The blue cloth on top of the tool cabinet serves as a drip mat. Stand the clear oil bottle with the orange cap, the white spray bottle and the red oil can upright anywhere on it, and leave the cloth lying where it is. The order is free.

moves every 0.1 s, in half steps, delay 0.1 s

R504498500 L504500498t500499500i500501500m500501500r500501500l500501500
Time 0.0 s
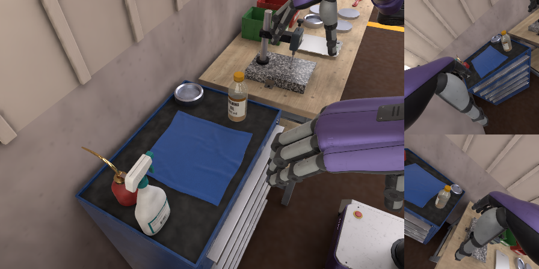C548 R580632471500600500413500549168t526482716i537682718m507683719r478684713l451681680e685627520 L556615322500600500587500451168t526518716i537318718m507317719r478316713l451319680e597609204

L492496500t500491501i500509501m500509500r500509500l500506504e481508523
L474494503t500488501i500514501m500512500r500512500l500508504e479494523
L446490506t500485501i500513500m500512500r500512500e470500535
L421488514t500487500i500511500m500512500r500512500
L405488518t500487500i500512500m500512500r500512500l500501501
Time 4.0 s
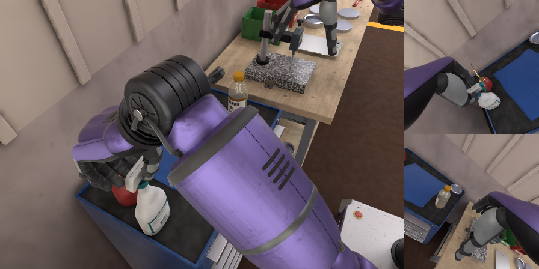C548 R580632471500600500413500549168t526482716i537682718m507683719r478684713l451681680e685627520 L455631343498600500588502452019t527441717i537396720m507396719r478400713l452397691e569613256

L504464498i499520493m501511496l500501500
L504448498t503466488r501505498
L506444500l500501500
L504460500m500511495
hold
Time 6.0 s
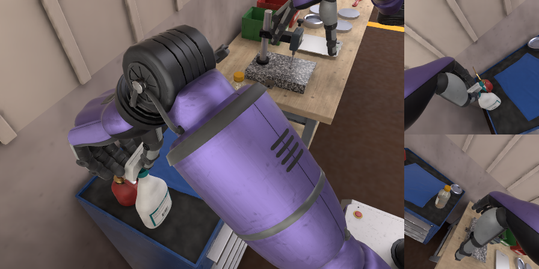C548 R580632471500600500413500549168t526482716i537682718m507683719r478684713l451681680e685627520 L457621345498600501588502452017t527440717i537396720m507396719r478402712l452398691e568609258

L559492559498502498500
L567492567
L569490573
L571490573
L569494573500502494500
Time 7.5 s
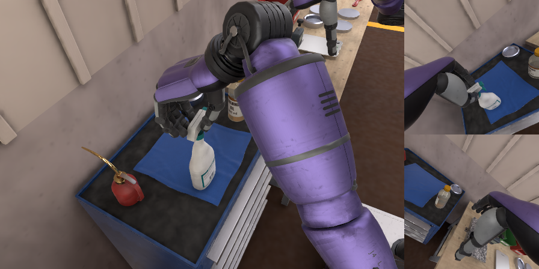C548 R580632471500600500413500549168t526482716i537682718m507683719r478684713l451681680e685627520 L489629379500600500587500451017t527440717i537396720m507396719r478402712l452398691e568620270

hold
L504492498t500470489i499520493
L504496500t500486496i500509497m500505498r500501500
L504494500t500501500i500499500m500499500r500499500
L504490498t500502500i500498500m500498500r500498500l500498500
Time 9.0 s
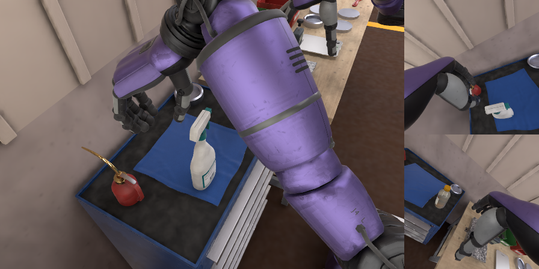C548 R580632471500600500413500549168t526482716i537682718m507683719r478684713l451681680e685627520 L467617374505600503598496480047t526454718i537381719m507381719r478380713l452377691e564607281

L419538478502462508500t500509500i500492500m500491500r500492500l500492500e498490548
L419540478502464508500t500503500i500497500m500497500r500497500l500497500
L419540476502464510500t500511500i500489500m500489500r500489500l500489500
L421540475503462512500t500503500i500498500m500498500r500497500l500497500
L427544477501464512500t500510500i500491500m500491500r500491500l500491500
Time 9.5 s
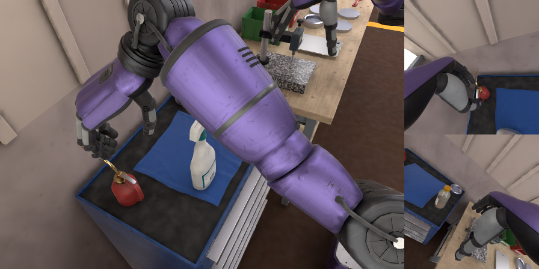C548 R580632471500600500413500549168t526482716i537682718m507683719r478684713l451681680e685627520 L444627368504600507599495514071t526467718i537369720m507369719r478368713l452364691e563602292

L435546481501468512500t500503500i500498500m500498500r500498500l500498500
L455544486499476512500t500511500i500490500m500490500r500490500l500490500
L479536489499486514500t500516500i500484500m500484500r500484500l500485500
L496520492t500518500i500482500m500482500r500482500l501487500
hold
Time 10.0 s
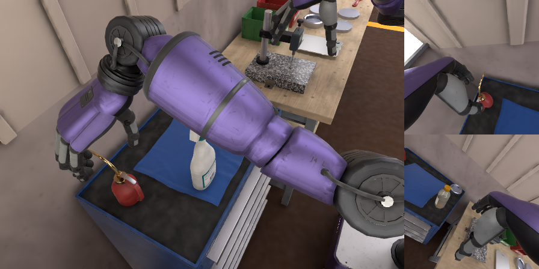C548 R580632472500600500413500549168t526482716i537682718m507683719r478684713l451681680e685627520 L430638365500600509594497535103t526483718i537353720m507353720r478352713l451347692e564597304

L504502498l500496499
L504502502500500500500
hold
hold
hold
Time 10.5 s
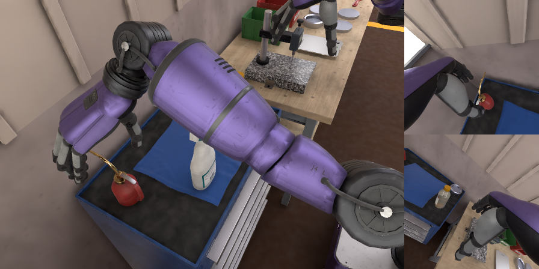C548 R580632472500600500413500549168t526482716i537682718m507683719r478684713l451681680e685627520 L429639365497600508594500535118t526491718i537346720m507346720r478345713l452342690e564601302

hold
L504500500
L502504498
hold
hold
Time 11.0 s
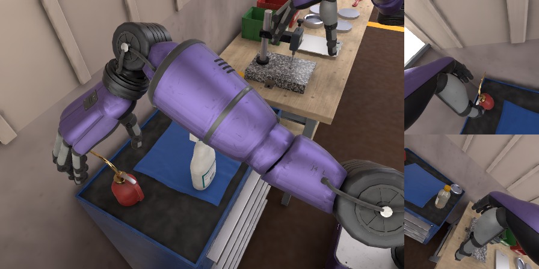C548 R580632471500600500413500549168t526482716i537682718m507683719r478684713l451681680e685627520 L429639365497600508594500535118t526491718i537346720m507346720r478345713l452342690e564601302

hold
L506514500
L504536498t500498500r500501500l500501500
L502566498t500499500i500501500m500501500
L502584498t500495500i500503500m500504500r500504500l500503500
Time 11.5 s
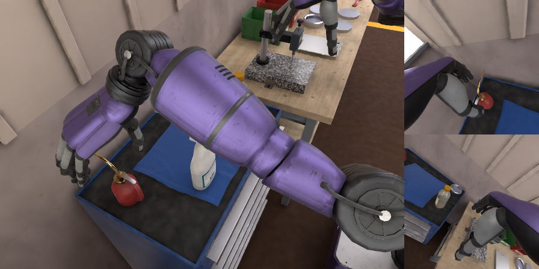C548 R580632471500600500413500549168t526482716i537682718m507683719r478684713l451681680e685627520 L429645365497600508594500535118t526490718i537346720m507346719r478345713l452343691e564603302

L504598498500498500500t501495500i500502500m500501500
L504598498t501485500i500506500m500503499r500505500l500504500e511526532
L506588498t500497500i500504500m500505500r500504500l500503500
L504572496t500496500i500507500m500509500r500507500l500506500
L504552496502500502500t499492500i500512500m500512500r500512500l500513500
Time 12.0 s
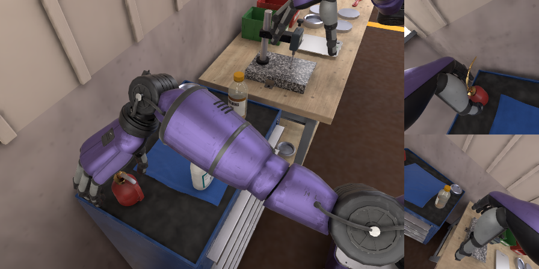C548 R580632471500600500413500549168t526482716i537682718m507683719r478684713l451681680e685627520 L429668365498600507593500536101t527479718i537352720m507350719r478351713l452348691e566615300

L506536498t500489500i500512500m500512500r500512500l500513500
L506516500t500490500i500512500m500512500r500512500l500512500
Lt500491500i500512500m500512500r500512500l500513500
Lt500492500i500513500m500512500r500512500l500512500
Lt500498500i500506500m500499500r500506500l500505500
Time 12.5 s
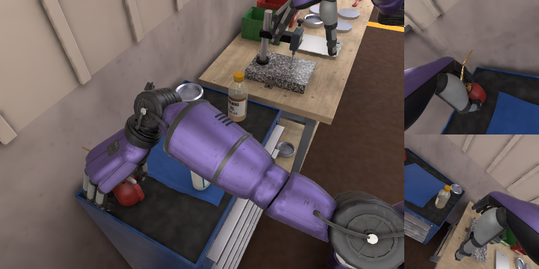C548 R580632471500600500413500549168t526482716i537682718m507683719r478684713l451681680e685627520 L429677365497600508593500536070t526467718i537372720m507370720r478372713l452371691e567620299

L504496498t500491499i500504499m500501499r500502500
Lt501476496i499510498m501505498
Lt503464492i499517496m501510498
L504494498t503465491i499519495m500511497
L504480498t503463491i499523495m500515497r500504500l500503500
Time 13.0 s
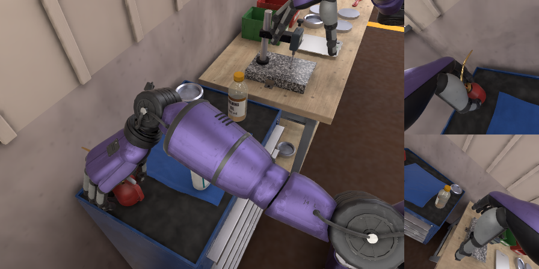C548 R580632471500600500413500549168t526482716i537682718m507683719r478684713l451681680e685627520 L429677365497600508593500536066t526464717i537373720m507370720r478376713l452373691e567620299

L504462498
L504450500
L504452500
L504470500
L504490498
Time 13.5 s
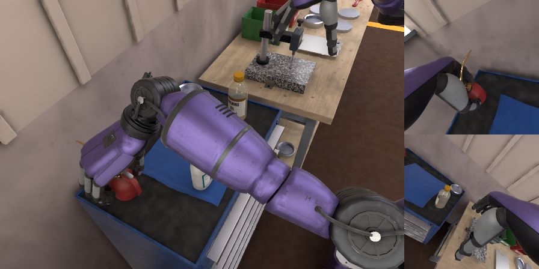C548 R580632471500600500413500549168t526482716i537682718m507683719r478684713l451681680e685627520 L429668365496600508593500536066t527464717i537373720m506370720r478380713l452376691e566617299

hold
hold
hold
hold
L504492500
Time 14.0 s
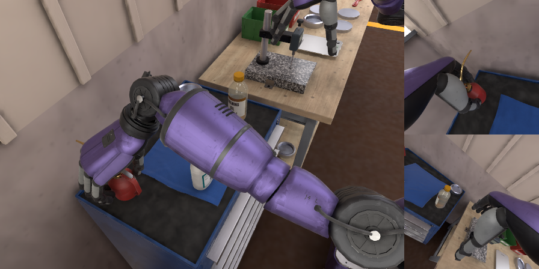C548 R580632471500600500413500549168t526482716i537682718m507683719r478684713l451681680e685627520 L429668365497600508593500536066t527464717i537373720m506371720r478380713l452376691e566616299

hold
hold
hold
L515494511500498500500
L525494527500494500500
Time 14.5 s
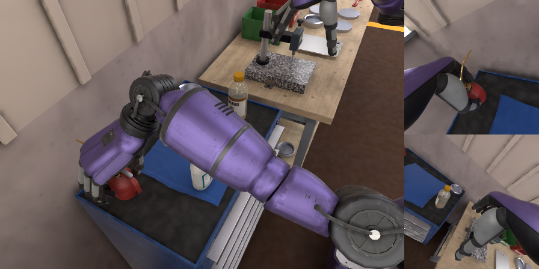C548 R580632471500600500413500549168t526482716i537682718m507683719r478684713l451681680e685627520 L429668365497600508593500536066t527464717i537373720m506370720r478380713l452376691e566616299

L538494552500490500500
L549496568500488500500
L558498582498486498500
L562498583498484498500e513474608
L564496587498486496500e515466611
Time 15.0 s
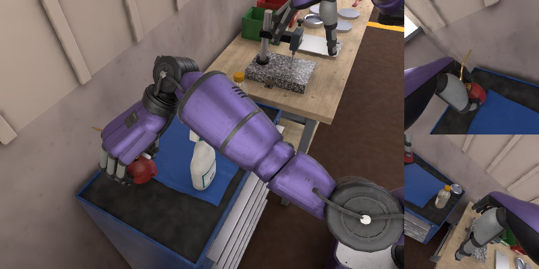C548 R580632471500600500413500549168t526482716i537682718m507683719r478684713l451681680e685627520 L440668381494599509588501547066t527464717i537373720m506371720r478380713l452376691e568619307

L562496585498486496500
L562496585498486496500
L562496585500486496500
L562502583500486496500
L559510575498486496500
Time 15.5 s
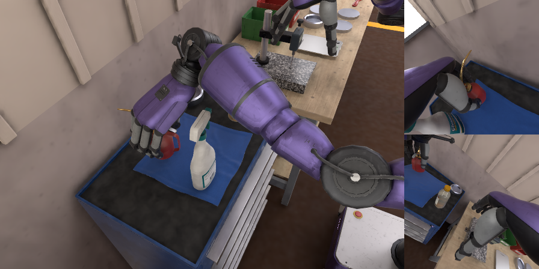C548 R580632471500600500413500549168t526482716i537682718m507683719r478684713l451681680e685627520 L456668404494599508580500560066t527464717i537373720m506371720r478380713l452376691e572618325

L547524558498490498500
L532532537500494500500
L517530513
L508518500
L506506498
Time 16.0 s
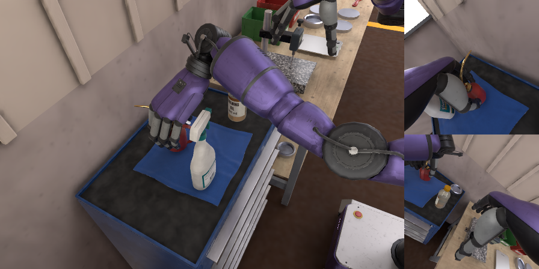C548 R580632471500600500413500549168t526482716i537682718m507683719r478684713l451681680e685627520 L464676415494600506575501566066t527464717i537373720m506371720r478380713l452376691e578618340

L506498498
hold
hold
R488498493498500502500t500504501i500496501m500496500r500496500l500497502e498486504 Lt501473495i499517497m501512497
R469498485496500502500t500511501i500488501m500488500r500488500l500491505e494466510 Lt500491499i500506499m500504499
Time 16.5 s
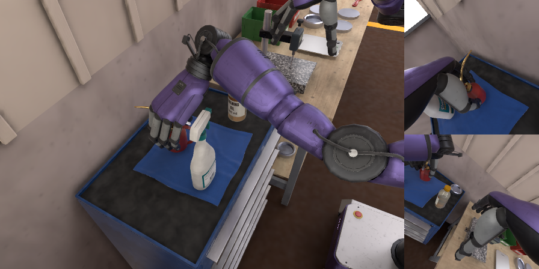C548 R580632471500600500413500549168t526482716i537682718m507683719r478684713l451681680e685627520 L464676415494600507576500565066t527464717i537373720m506371720r478380713l452376691e578619339

R447500478494500502500t500512501i500486501m500488500r500488500e488450509 L504496498t500501500i500499500m500499500r500499500l500499500
R429502471490500506500t500513500i500489500m500488500r500488500l501493504e480466491 L504494498t500502500i500498500m500498500r500497500l500497500
R418500466488500509500t500512500i500490500m500488500r500488500l501491504e475472481 L504480498t500502500i500497500m500497500r500496500l500496500
R414500464488500511500t500512500i500490500m500488500r500488500l501490504e475470479 L504462496t500503500i500496500m500496500r500495500l500495500
R412498466489500515500t500512500i500490500m500488500r500488500l500489504e477456485 L502432496t500511500i500489500m500490500r500482500l501485500
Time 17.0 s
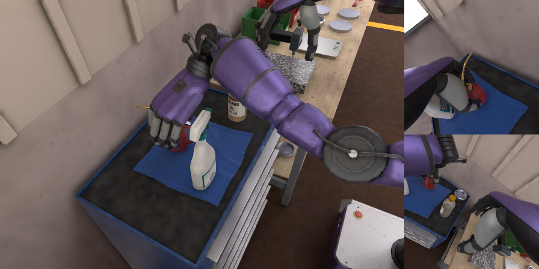C548 R561633464500600493413504549134t526502718i537661720m507663719r478663713l452666688e680615519 L465674415494600507576500565073t527468718i537370720m506368720r478377713l452373691e578619339

R412498464489502517500t500505500i500491500m500495500r500495500l500495502e477478475 L502414494t500518499i500482499m500483499r500475500l500476500
R412500466489502519500t500504500i500497500m500495500r500495500l499498500e472502461 L495406482t500520500i499480500m500482499r500475500l501480501
R410504464489502519500t499500500i500502500m500499500e472512455 L485408469t500512500
R414504466489502517500t500509500i500498500m500497500 L472424445i500495500
R422502467491504516500t500502500i500498500 L463442426m501499500l499495499e488434505
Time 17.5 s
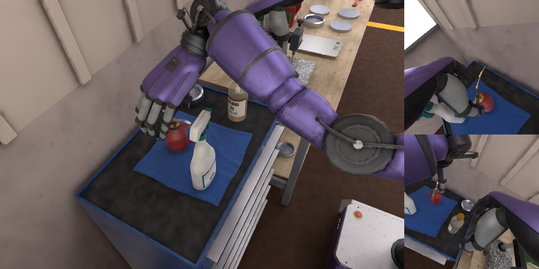C548 R536634455495598482412504548116t526511718i537654720m507653719r478653713l452655691e671606509 L462652411493600507576501565117t527490718i536346720m506346719r478346713l453347692e575609337

R441500475493504516500t501510500i500495500m500496500 L458460416e487446489
R463500482t500497500i500499500m500499500 L456470410
R484500493499504512500 L458476410
Ri500501500 L458476412
L458478416
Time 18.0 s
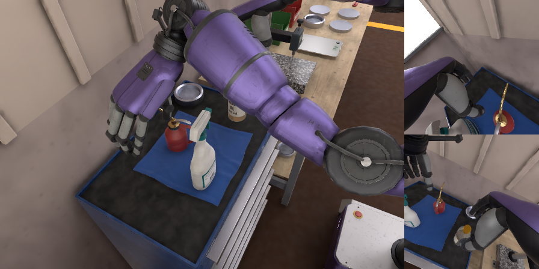C548 R523634450490597478413502549110t526514718i537650720m507651719r478652713l452655691e666605500 L449643388495600507576499565118t527490718i537346720m507346719r478346713l452343691e569603324

R504498498 L465482423
L473486441
L484490461
L495494480
hold
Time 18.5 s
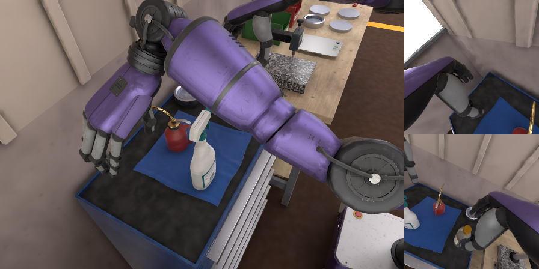C548 R523634450487597478413500550111t526513718i537650720m507651719r478652713l452655691e667607502 L440639371495600508576499565118t527490718i537346720m507346719r478346713l452343691e566600315

hold
hold
hold
hold
R504496498 L506500500
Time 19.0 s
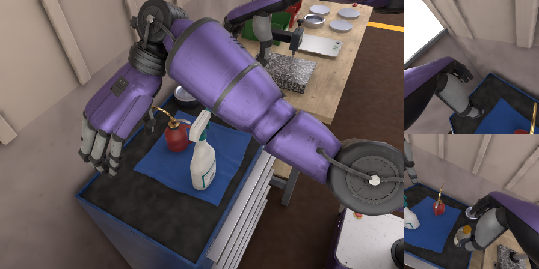C548 R523634450487597478413500550111t526513718i537650720m507651719r478652713l452655691e667607501 L440639372494600507576500565118t527490718i537346720m507346719r478346713l452343691e566600314

R506494498 L504502500
hold
hold
hold
R502512496
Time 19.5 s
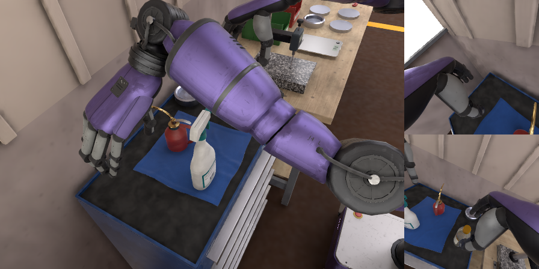C548 R524634450487597478413500550111t526513718i537650720m507651719r478652713l452655691e667607502 L440639372494600507576500565118t527490718i537346720m507346719r478346713l452343691e566600314

R502528498t500501500i500501500r500499500l500499500
R502550498t500504500i500499500m500499500
R502566500t500503500i500498500m500497500r500497500l500496500
R502580498498498500500t500503500i500496500m500496500r500496500
R502582498t500504500m500495500r500495500l500495500e508546492
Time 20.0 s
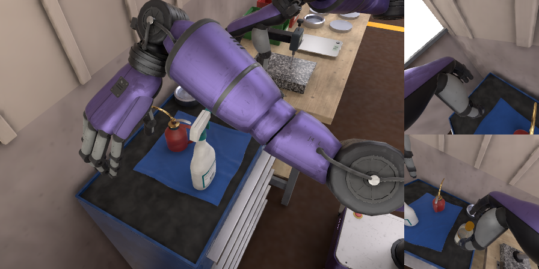C548 R523646450488597478413500549107t526516718i537649720m507649719r478650713l452652691e668613502 L440640372494600507576500565118t527490718i537346720m507346719r478346713l452343691e566601314

R504572498i500496500m500496500r500495500e506536492
R504556498t500507500i500492500m500493500r500493500l500494500
R504538498t500511500i500489500m500488500r500488500l500488500
R504528500t500511500i500488500m500488500r500488500l500487500
R502514500t500510500i500487500m500488500r500488500l500487500
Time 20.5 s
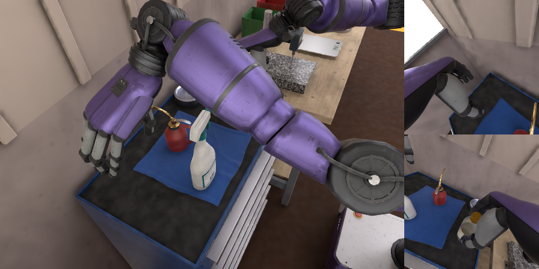C548 R523663449488597477413501549084t527527718i537637720m507636719r478637713l452639691e671622502 L440639372494600507576500565118t527490718i537346720m507346719r478346713l452343691e566600314

Rt500509500i500487500m500488500r500488500l500487500
Rt500509500i500487500m500488500r500488500l500489500
Rt500503500i500500499m500495500r500495500l500495500
Rt501512498i500493498m500499499r500497500
Rt502527494i500487496m500496497
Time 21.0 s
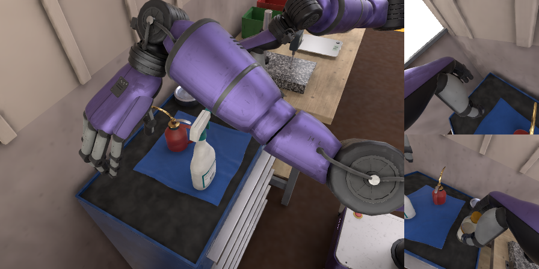C548 R523664449488597477413500549065t527534718i537626720m507624720r478622713l452623691e671624502 L440639372494600507576500565118t527490718i537346720m507346719r478346713l452343691e566600314

Rt502536491i499479495m500491496
R502494498
R502478498t503535492i499476495m500487497r500497500l500498500
R504462500
R504452498 L506496498
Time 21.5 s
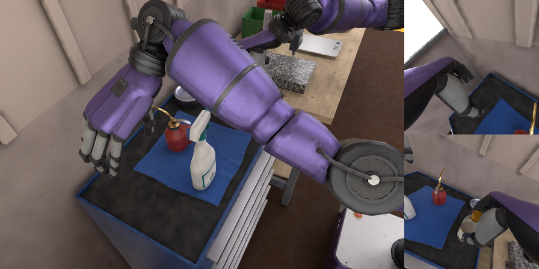C548 R523663449487596477413500549061t526538717i537626719m506625719r478619713l452622691e671623502 L440640372494600507576500565118t527490718i537346720m507346719r478346713l452343691e566600314

R504454498
R502470498
hold
hold
hold
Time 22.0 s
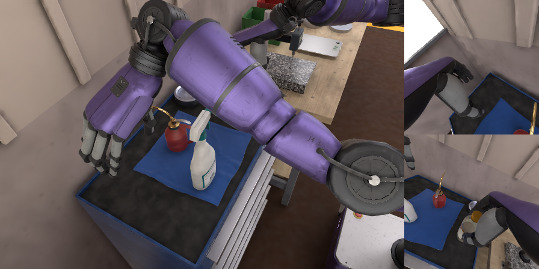C548 R523656449488597477413500549061t526537717i537625720m506624720r478618713l452621691e670619502 L440639372494600507576500565118t527490718i537346720m507346719r478346713l452343691e566600314

R499494484
R492494464
R481494437e467484443
R474494419502502502500e459464438
R472492407e455434438
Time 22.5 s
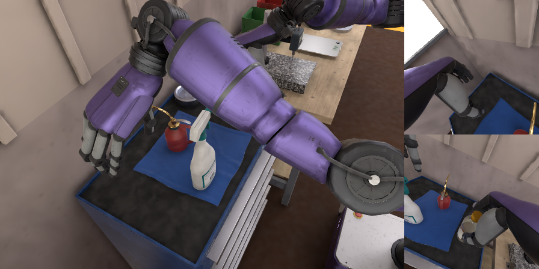C548 R520656440488596476413501549061t526537717i537625720m506624720r478618713l452621691e667618497 L440639372494600507576500565118t527490718i537346720m507346719r478346713l452343691e566601314

R472490403e457420436
R472494405e461418432
R474504413e467434427
R479516437e477462439
R488526462e486482459
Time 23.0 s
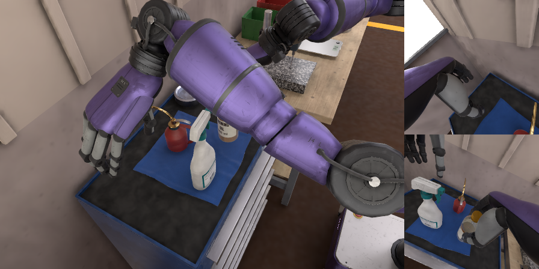C548 R511658416489597478413502549061t526537717i537625720m506624720r478617713l452621691e656598481 L440639371494600507576500565118t527490718i537346720m507346719r478346713l452343691e566601314

R497524484e493498476
R504516498e498504490
R504504500e498504490
hold
R504496500
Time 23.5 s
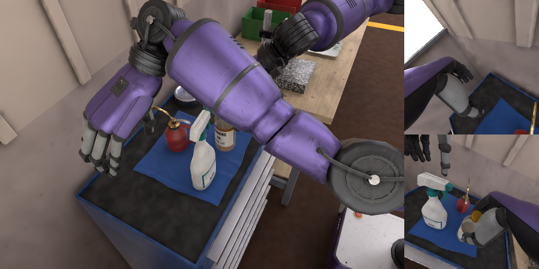C548 R509664412487597477413500549061t526537717i537625720m506624720r478617713l452621691e655593478 L440639372494600507576500565118t527490718i537346720m507346719r478346713l452343691e566600314

hold
hold
hold
R504498500
hold
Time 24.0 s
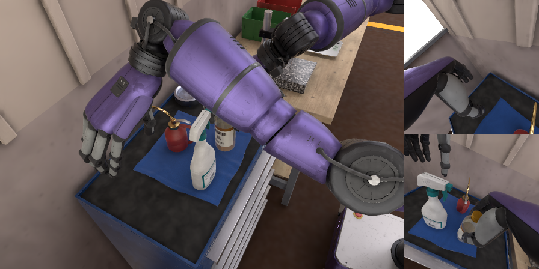C548 R509664412487597477413500549061t526537717i537625720m506624720r478617713l452621691e655593478 L440639372494600507576500565118t527490718i537346720m507346719r478346713l452343691e566601314

hold
hold
R504498500t502518497i499488498m501494498
R504496500t501500500i500499500m500499500
Rt500499500i500501500m500501500r500502500l500502500
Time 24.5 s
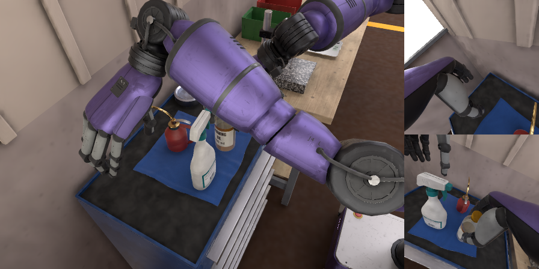C548 R509664413487597477413500549062t527537718i537626720m507624720r478617713l452621691e655593478 L440639372494600507576500565118t527490718i537346720m507346719r478346713l452343691e566601314

R504492500t499498500i500503500m500503500r500503500l500503500
R504478498t500498500i500504500m500504500r500505500l500505500
R506458498t500494500i500507500m500509500r500512500l500512500
R508432500t500486500i500514500m500515500r500522500l500522500
R514412499t500480500i500520500m500520500r500525500l500526500
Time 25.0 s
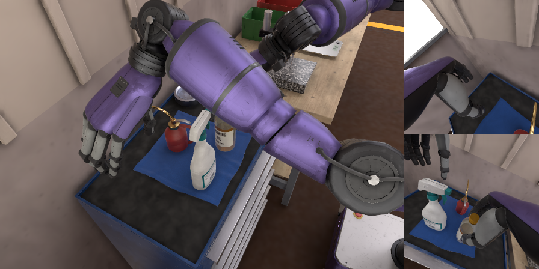C548 R510658413486596477413499549076t526530718i537633720m506633720r478628713l452632691e655592479 L440639372494600507576500565118t527490718i537346720m507346719r478346713l452343691e566601314

R532404503m501515500r500519500l501514501e502442506 Le508474544
R554410506m501508499e511428526
R575424511l500503500e518448543
R589442514e524476555
R593460516e524486553
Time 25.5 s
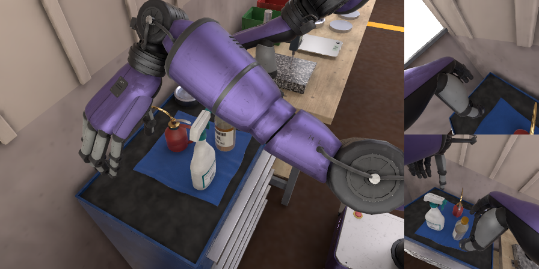C548 R523635415483596478414497550113t526512718i537651720m507651719r478651713l452655692e660575490 L440639372495600507576500565118t527490718i537346720m507346719r478346713l452343691e566600315

R589470514
R570482509
R546486506
R524492503
R508498498
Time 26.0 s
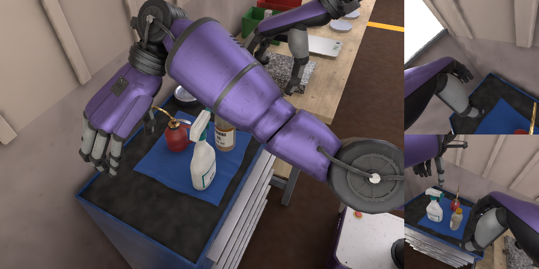C548 R541629418483596477414497550113t526512718i537651720m507651719r478652713l451656691e668571505 L440639372494600506576500565118t527490718i537346720m507346719r478346713l452343691e566600314

hold
hold
hold
hold
hold
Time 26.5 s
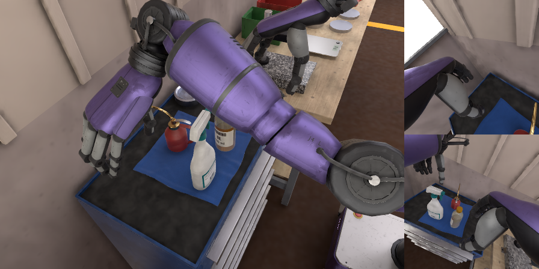C548 R541629418487597477413500549113t526512718i537651720m507651719r478652713l451656691e668570504 L440639372494600507576500565118t527490718i537346720m507346719r478346713l452343691e566600314

hold
hold
hold
hold
hold
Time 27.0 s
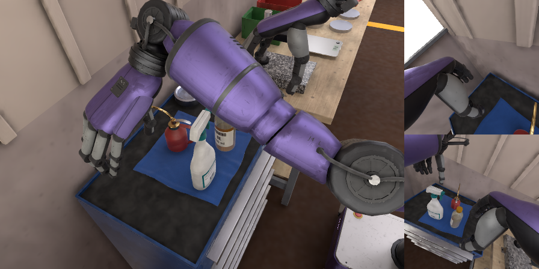C548 R541629418487597477413500549113t526512718i537651720m507651719r478652713l451656691e668570504 L440639372494600507576500565118t527490718i537346720m507346719r478346713l452343691e566600314

hold
hold
